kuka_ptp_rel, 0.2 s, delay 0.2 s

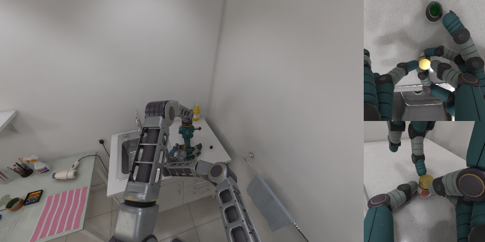R joints -22 104 33 68 25 -77 25, 812 404 26, 94 4 -34, 10 -98 17, 33, tips 0 -32 231, 37 124 232, 0 30 233, -37 129 230. L joints 11 56 -8 71 -19 47 34, 819 402 67, 3 2 -100, -80 -60 -4, 30, tips 0 31 231, 37 -147 221, 0 -27 233, -37 -142 224. Torso joints 255. Camera 54 43 1056, 67 35 -65, 46 -89 0

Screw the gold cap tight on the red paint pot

R: GRIP(18.5)
L: PTP_REL {A1 2.80, A2 0.03, A3 4.51, A4 -0.12, A5 -3.83, A6 0.85, A7 -18.19}
L: GRIP(15.2)
L: SET_index({index_x 0.0, index_y 3.8, index_z 2.2})
L: SET_ring({ring_x 0.0, ring_y 2.4, ring_z 0.8})
